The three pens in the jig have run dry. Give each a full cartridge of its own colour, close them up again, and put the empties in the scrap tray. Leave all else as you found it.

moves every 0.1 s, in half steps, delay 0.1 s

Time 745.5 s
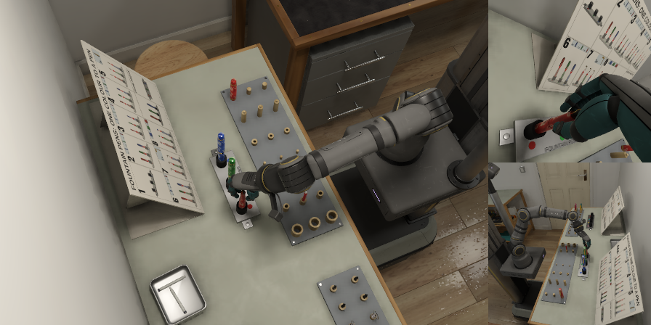C564 R512794373501600501407501538014t512526605i518553605m504554606e607741401

Rt500505500i500495500m500494500
Rt500505500i500495500m500494500
Rt500500499i500494500m500499500
Rt500504498i500498499m500498498
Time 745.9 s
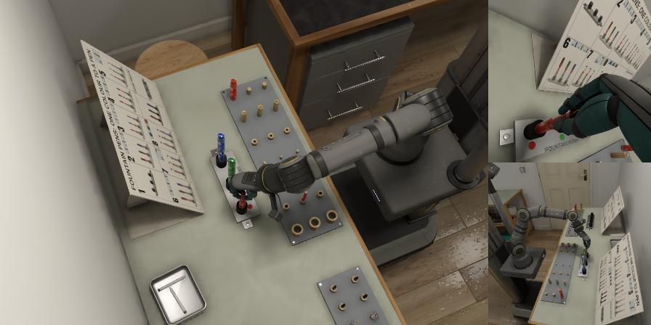C564 R512794373501600500407501538006t513529605i518548606m503549606e607741401

Rt501511497i500496498m500496498
Rt501515495i499495497m500495497
Rt501513496m500495498
Rt500511496
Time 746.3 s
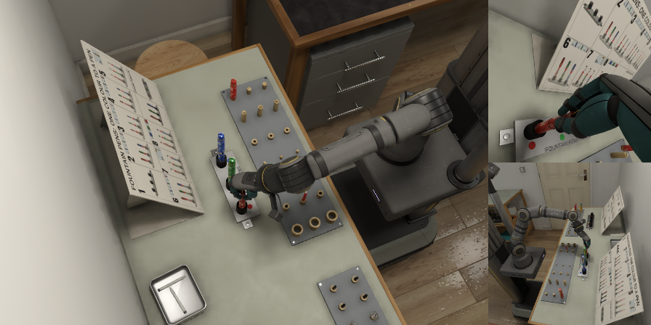C564 R512794373501600501407501538003t513532604i518546605m503549606e607741401

Ri500495498
Rm501494497
hold
hold
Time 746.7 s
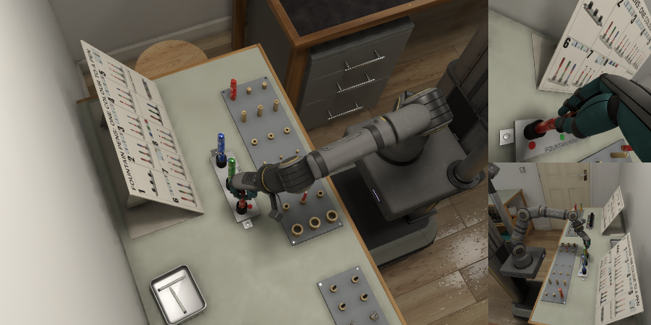C564 R512794373501600501407501538003t513532604i518546605m503549606e607741401

hold
R505500497
R510500495500498500500
R509498497500484500500
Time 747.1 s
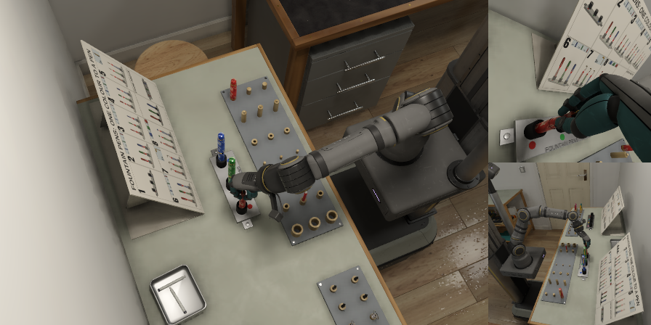C564 R512794373501600501407501538003t513532604i518546605m503549606e607741401

R506498500500468500500t499509497
R506500502500456500500
R505500504500450500500t499511496i499494498m501492497
R505502504500448500500t499512496
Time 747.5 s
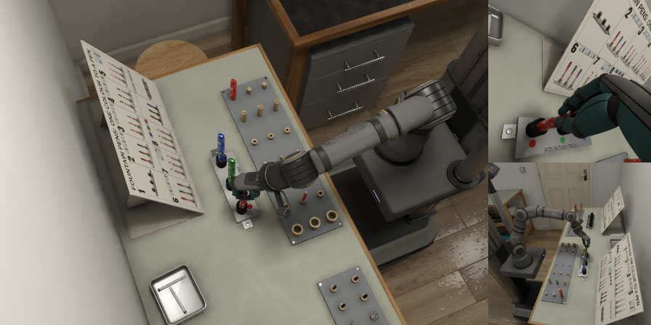C564 R513794372501600501403501522003t514532604i518546605m503549606e608739405

R503502505500448500500t499513495i499492497m501491496
R501502504500448500500
R501502504498446499500t498512495
R501500504498446499500t497512495
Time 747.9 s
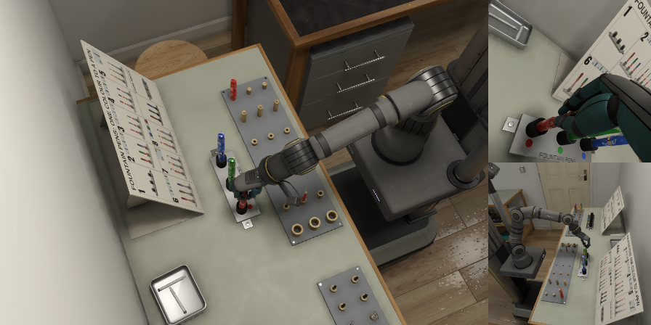C564 R514794373501600502400501495002t515533604i517547605m503549606e608736412

R500500506498446499500
R500500506500448500500
R498500506500448500500
R498500506500448500500
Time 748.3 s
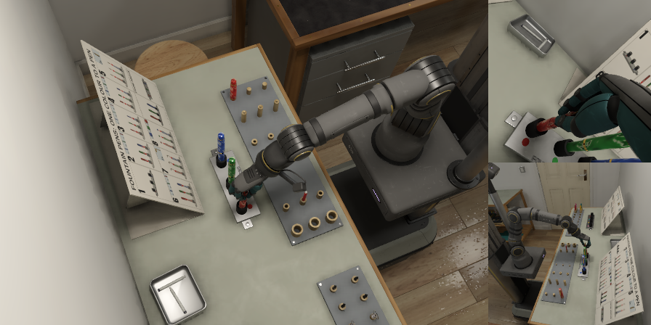C564 R514794374500600501406501466002t515534604i517546605m503549606e607735417

R496500505498446499500t496511496
R498500506498446499500
R498500506498446499500
R498500506500448500500
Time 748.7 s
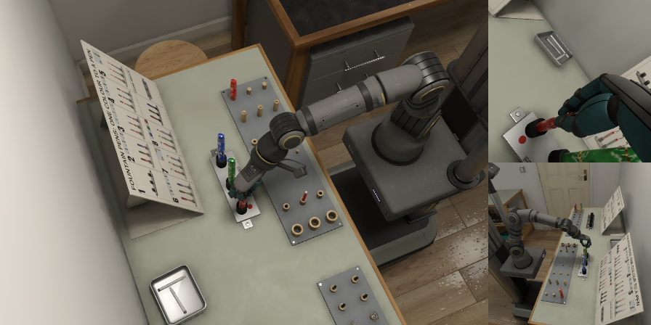C564 R513794374500600501419501441001t514533604i517545604m503549606e605735419

R498500506500448500500
R498500506500448500500
R498500506498446499500t496509496m501491496
R498500506499446498500
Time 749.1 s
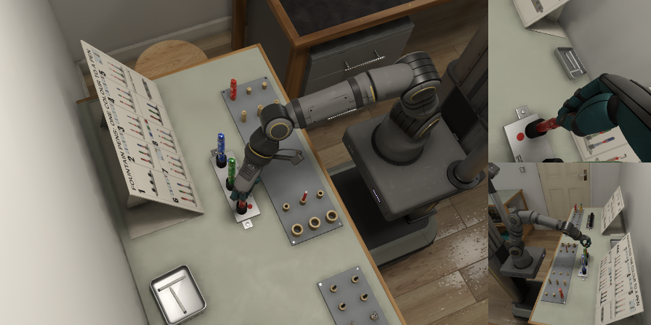C564 R513794375499600502439501421000t514536604i517545604m503549605e601736420

R496500507501446498500
R496500507500448500500
R496500507500448500500
R496500507500448500500
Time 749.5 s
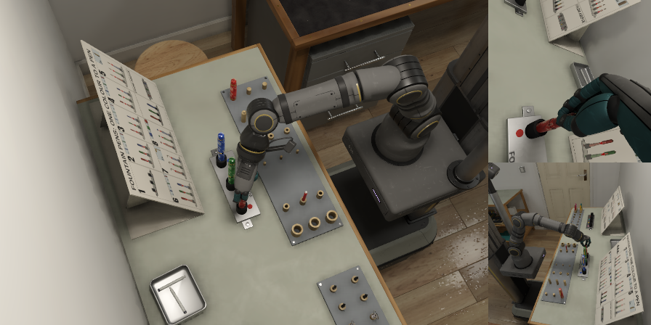C564 R513794375499600501464501407000t514535604i517544604m504549606e595738420

R496500507500448500500
R494500506500448500500
R494500506501448498500
R494500506501446498500
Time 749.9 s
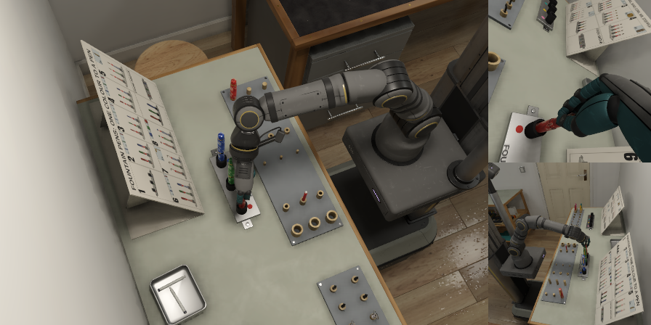C564 R512794375499600501492501400000t514535603i517544604m504549606e588742419

R494500506501450498500t495509496i500496498m500490495
R496502507498462499500
hold
hold
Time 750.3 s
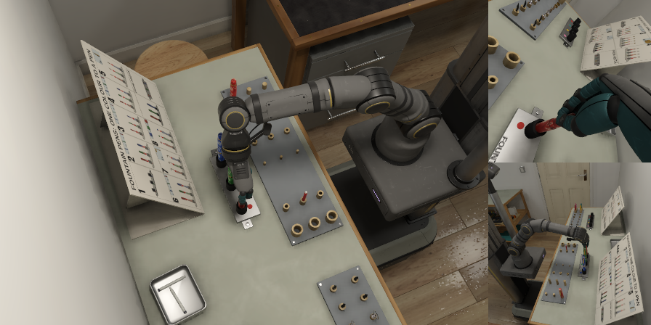C564 R512794375499600500517501401000t514535603i518543604m504549606e581748418

hold
hold
R499500498
R500500492502504499500
R501500490502514499500
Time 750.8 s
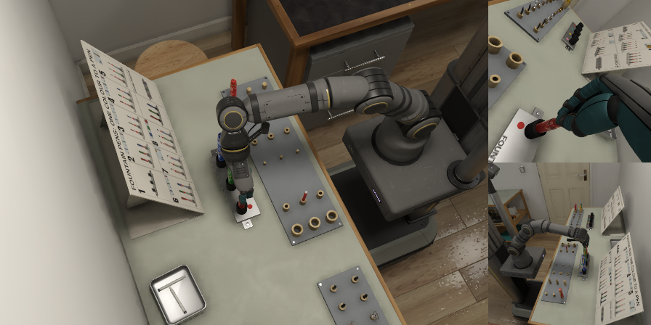C564 R512794375499600500519500402000t514535603i518543603m504549606e580749418

R500502492502530501500t495507497i500499500
R499502496500550500500t498506498i500503502m500491496e547464496
R499502498500570500500t500503499i500505502m500493497
R498502499500582500500t500502499i500501500m500494497
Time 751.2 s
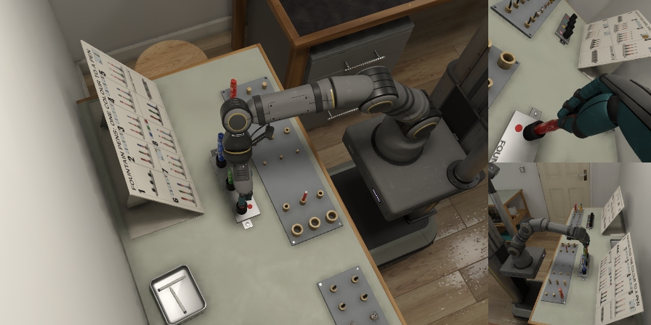C564 R512794374499600501507501400000t511534604i517542604m504549605e583746418

R498500499500588500500t500503499
R500500500500588500500t500504499m500495498
R499500498500590500500
R499500498499590502500
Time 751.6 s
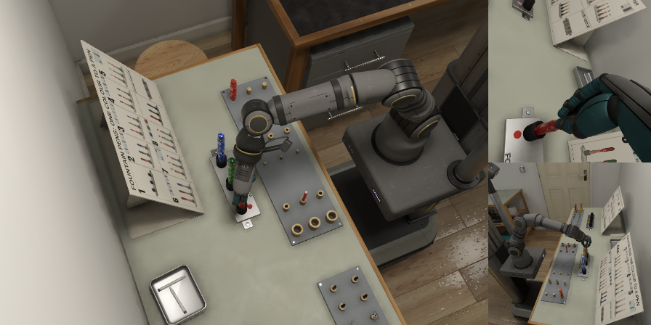C564 R512795374500600501462501408001t512532604i517544604m504548605e594739418

R498500499499590502500t500505498
R498500499499588502500t500507498i500499500m500494498
R498498499499588502500t500508497i500498499m500494497
R497498497499590502500t500509497i500497499m501493497
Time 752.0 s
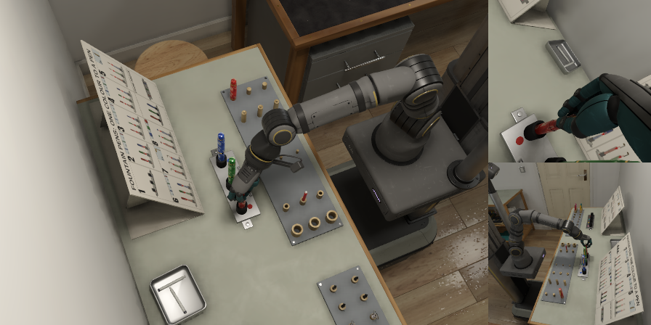C564 R512795374501600502423502436000t512533604i517543604m503548605e603736418

R497500497499590502500t499510496i500496498
R494500498499590502500t499512495m501492496
R494500500499590502500e513520437
R496498501500590500500
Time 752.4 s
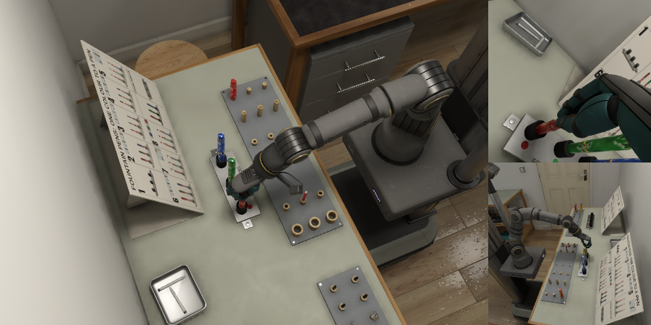C564 R512795373501600501402501479000t513534604i518540602m504548605e607736414

R496498501500592500500t500511496i499499500m500491496
R498498501502592501500
R498498499502590501500
R498500499502576501500
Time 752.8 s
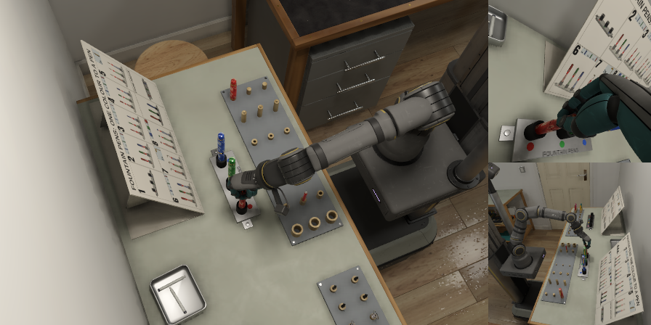C564 R512795373502600500404502528000t513534604i517540602m503548605e607740403

R498500499501560502500
R499500502500538500500
R499500502500520500500
R499500502500508500500
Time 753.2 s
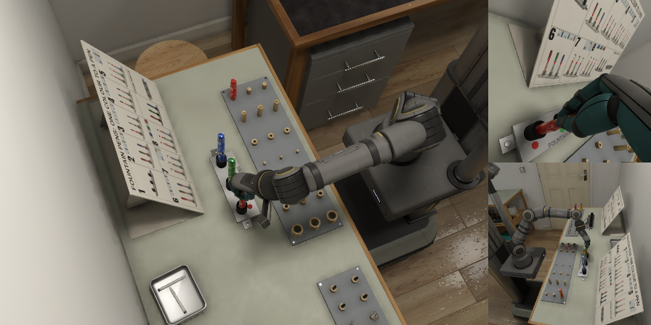C564 R512794373501600500420501560000t513534604i517540602m503548605e604747394

hold
hold
hold
Rt499508497m501493497
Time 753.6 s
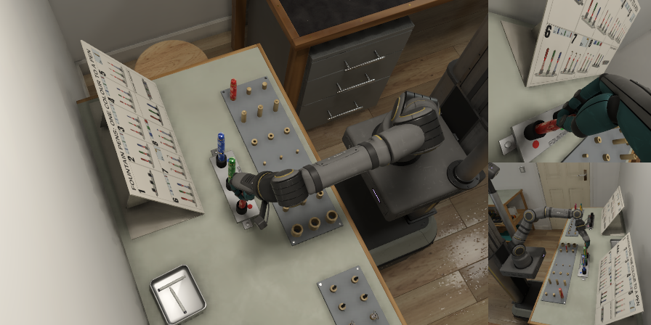C564 R512795373501600500422501563000t513534604i517540602m503548605e604748393

Rt500503499m500498499
Rt500499500i500501500m500501500
Rt500499500i500502500m500501500
Rt500498500i500503500m500502500
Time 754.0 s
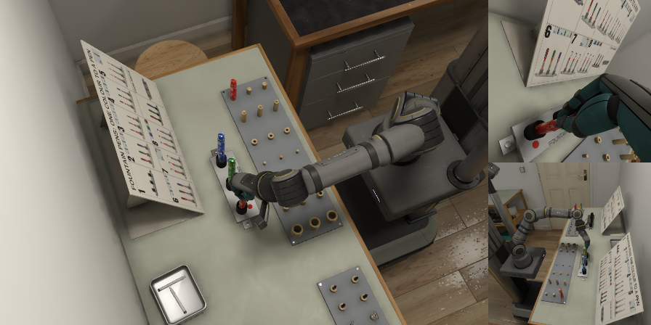C564 R512794373501600500422501563000t513533604i517540602m503549606e604748393

Rt500497500i500503501m500502500
Rt500493500i500508501m500505499
Rt500488500i500518502m500510499
Rt500486501i501520502m500511500
Ri501513502
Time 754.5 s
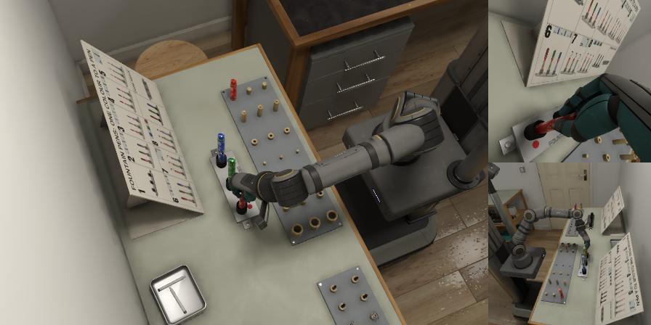C564 R512795373501600500422501563013t513527604i517550604m503555605e604748393

Rt500494500
Rt500497500
hold
hold
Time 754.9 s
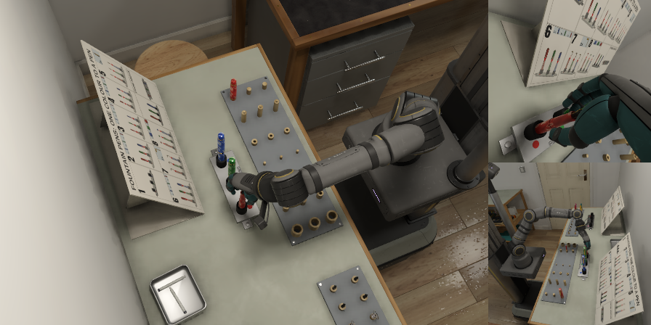C564 R512795373501600500422501563034t513516604i518563605m503563605e604748393

R499500504
R500502506494504505500
R503504509486508510500
R505506510478514518500
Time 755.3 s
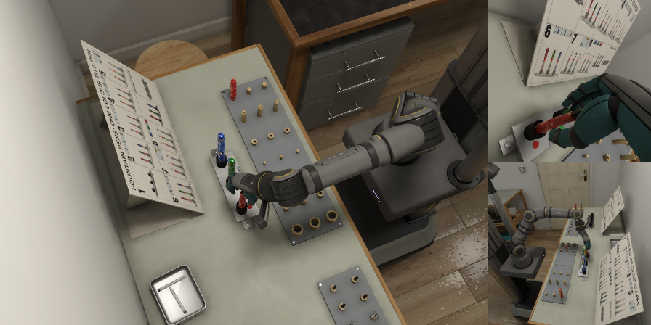C564 R512795373501600500423501563035t512515605i518563605m503563605e604748394

R506510508472516523500
R506514506470518529500
R506518506470518530500
R505520506469520532500
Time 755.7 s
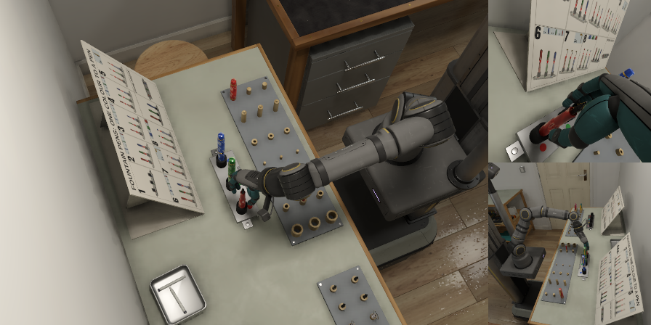C564 R512796374489599487428501569035t512515605i518563605m503563605e609744396

R505524506470518530500
R503526505473518527500
R503528505478514525500
R501526504486510519500
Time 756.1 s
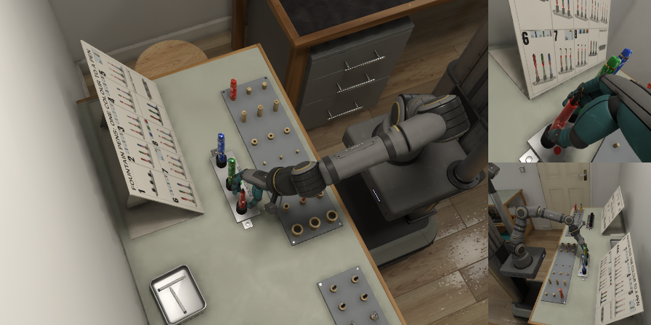C564 R512799374471592474435501576035t512515605i518563605m503563605e616742398

R499522502492506512500
R499516502
R500512500
R499508502
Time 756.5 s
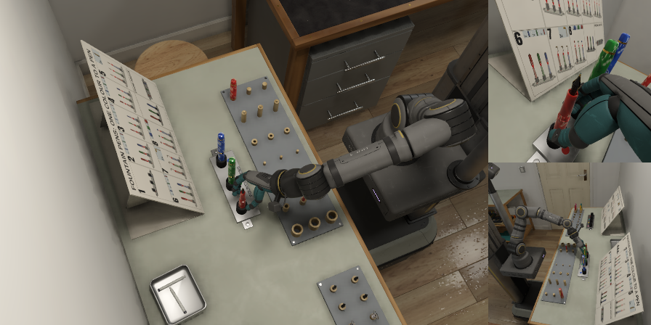C564 R512803374462587469438501579035t512515605i518563605m503563605e619743396

hold
hold
hold
R500500500t500504500i500497500m500497500
R502500501t500506500i500494500m500495500
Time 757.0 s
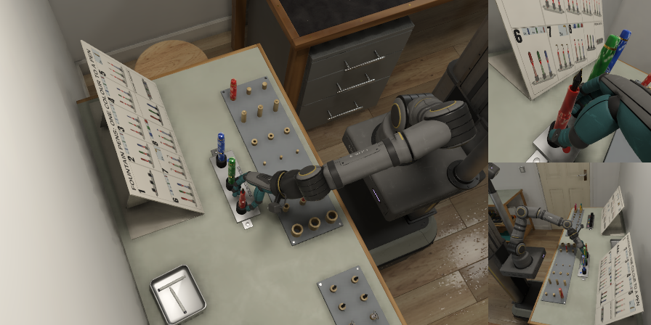C564 R512804374462587470438501579035t512515605i518563605m503563605e619743395

Rt500506500m500495500
Rt500505500i500494500m500495500
Rt500505500i500494500m500495500
Rt500504500i500494500m500495500
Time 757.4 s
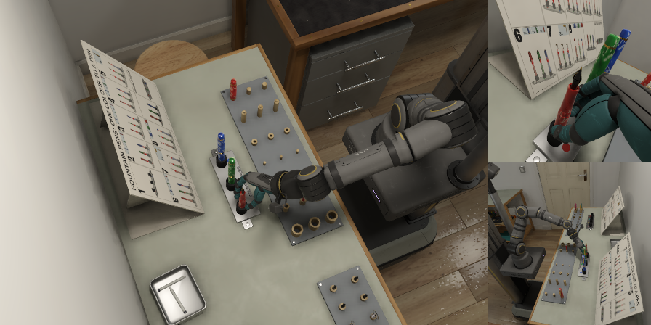C564 R513804374462587470438501579023t513522605i518557606m503557605e619743395

Rt500504500i500494500m500495500
Rt500505500i500494500m500495500
Rt500505500i500499500m500495500
Rt500500499m500495500
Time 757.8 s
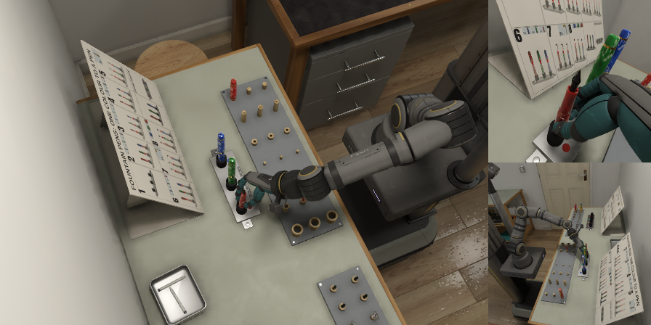C564 R513804374462587470438501579013t513526605i518551606m503551605e619743395

Rm500494500
Rt501515495i499487496m501496498
R500502500t503527490i499481493m501494496
R499504498t503529488i499480492m501492495
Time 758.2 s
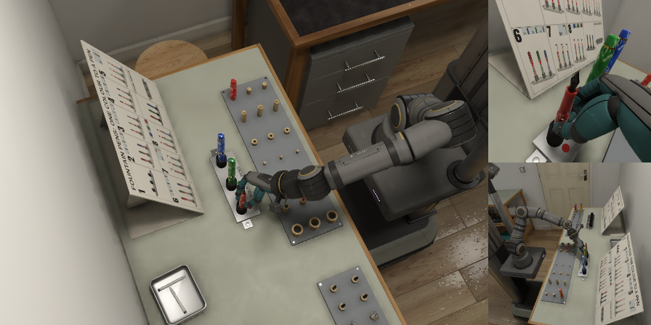C564 R513804374462587470438501579010t513526604i518550606m503548606e619743395

R498504499
R498506499t505526489i498480491m501490495
R498508499t506529486i501477489m501489494
Rt506532483i501475487m501488493
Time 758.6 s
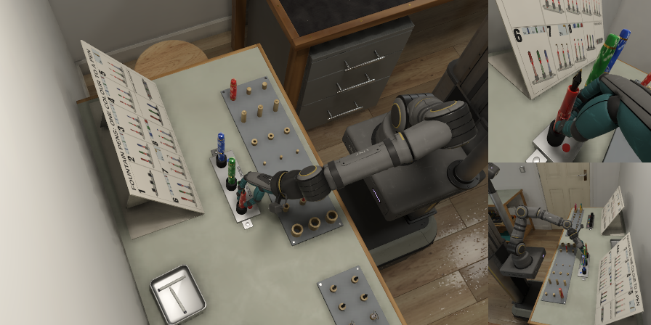C564 R513804374462587470438500579009t511528604i515550606m503549606e619743395

Rt506535481i499473486m500486493
Ri497474486
Rm500486492
Rt508534481
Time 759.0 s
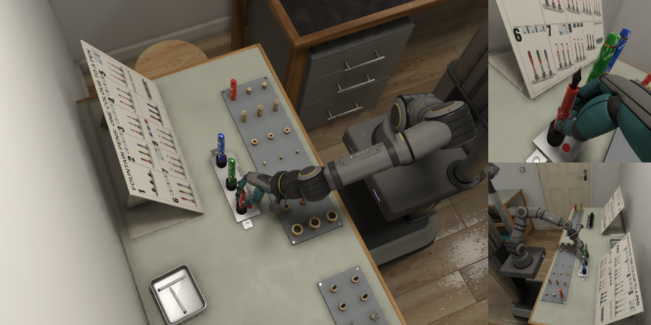C564 R513805374462587470438500579007t511529604i518549606m504549605e619743395

hold
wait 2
R497500497
R497496497
R499494498
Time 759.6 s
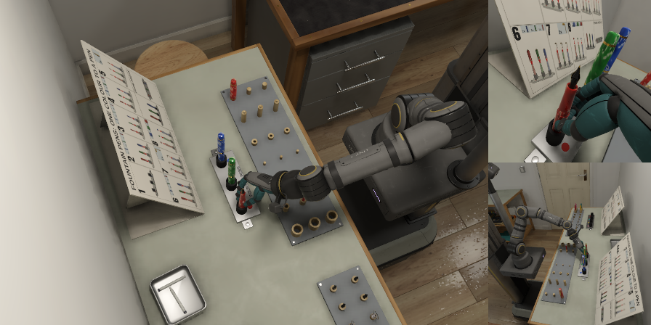C564 R513805374462587470439501579008t512529604i518550606m506549605e619743395

R498492499
R498492499
R499492498
hold
R499492498
Rt508534481m498485492
hold
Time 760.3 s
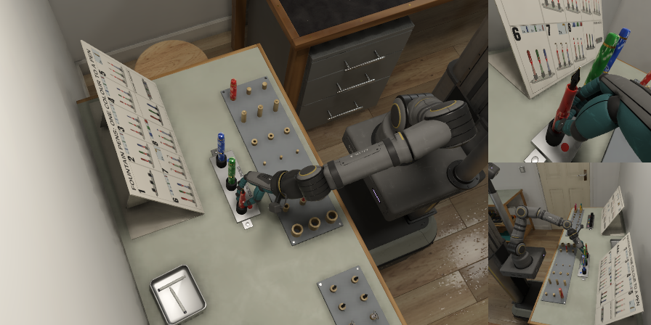C564 R513805374462588470439501579008t512529604i518550606m506549605e619743395

R500494500
Rt510534481m503489494
hold
hold
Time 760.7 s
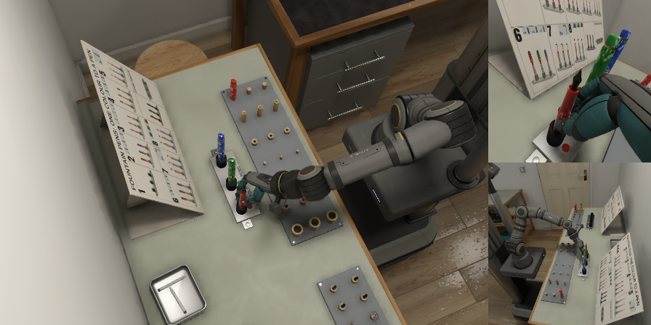C564 R513804374462588470438501579007t511529604i518550606m501547605e619743395

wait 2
R499496498t504519493i499485494m500494497
R499498498t499500500i500499500m499500500
Rt500499500i499501500m500501500
Rt500499500i499501500m501502500
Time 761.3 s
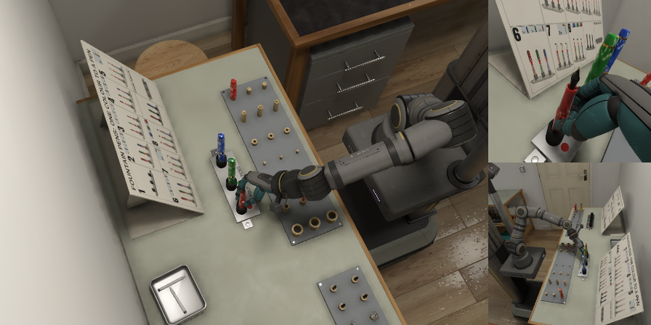C564 R513804374462587470439501579009t512528604i519552607m503548605e619743395

R498496499498502499500t501498500i499501500m501502500
R500492500498504499500t501497500i500502499m500503500
R500484500501508496500t500492500i500508499m500509500
R501478498507514490500t500491500i499511498m500514500
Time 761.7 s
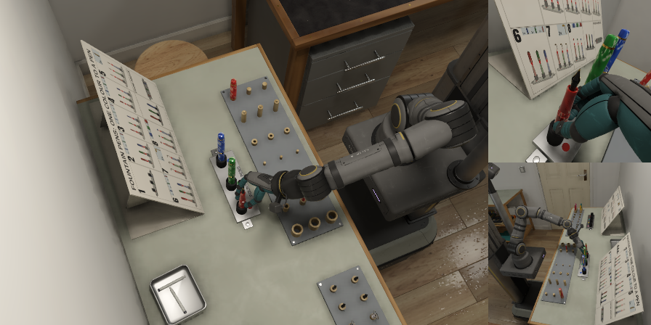C564 R513804374462587470439501579015t513525604i518554606m503552605e619743395

R496474499512520483500i499507499m500509500
R495474496515524477500i500502500m500503500
R492476498517526472500i500499500
R493476496518528468500
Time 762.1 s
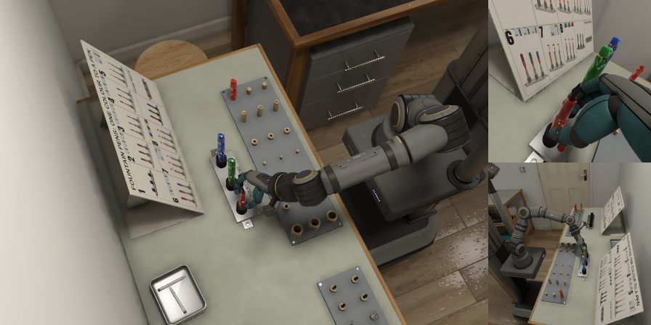C564 R513800373467592479448501586032t513518604i518562605m503562605e616745393

R493476496517528464500
R493478496518526462500
R492482498516524461500
R494488500514520462500
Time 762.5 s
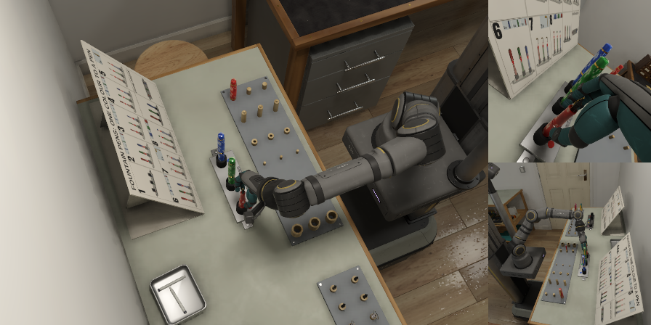C564 R512796373483598492462500592032t513517604i518561605m503562605e605751389

R496492501510516467500
R498496501508512475500
hold
hold
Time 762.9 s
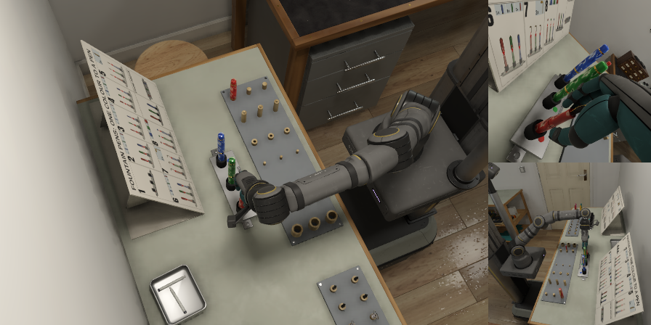C564 R512795373499600499470500596032t513517604i518561605m503562605e591761388

R499500502499500496500
hold
hold
R499500502500500500500
